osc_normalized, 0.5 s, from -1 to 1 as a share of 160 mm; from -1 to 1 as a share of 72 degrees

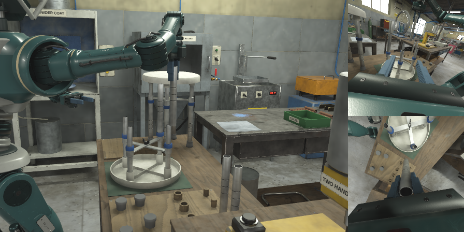R 467 -376 456, 0 -1 -100, 99 12 0, 27. L 459 143 293, 12 -99 0, -99 -12 0, 56. Base. Camera -476 -1082 607, 78 58 -25, 60 -80 2

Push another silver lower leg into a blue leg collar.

[0.059, 0.641, -0.008, 0.000, 0.000, 0.000, 1.00, 0.000, 0.000, 0.000, 0.000, 0.000, 0.000, -0.01, 0.000, 0.000, 0.000]
